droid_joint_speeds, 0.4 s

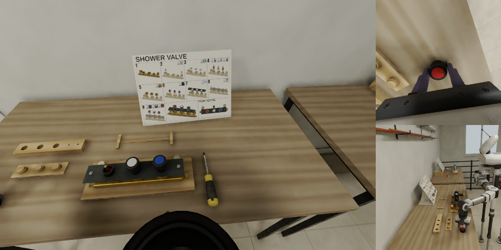R joints -103 90 90 69 90 90 143, 474 590 18, 0 0 -100, -95 32 0, 43. Torso joints 583. Base. Head -6 47. Camera 249 -8 554, 68 -7 -73, -10 -100 0

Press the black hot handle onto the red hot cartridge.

[0.00, 0.02, -0.01, 0.00, -0.01, 0.02, 0.00, 0.74, 0.000, 0.000, 0.000, 0.000, 0.00, 0.00]
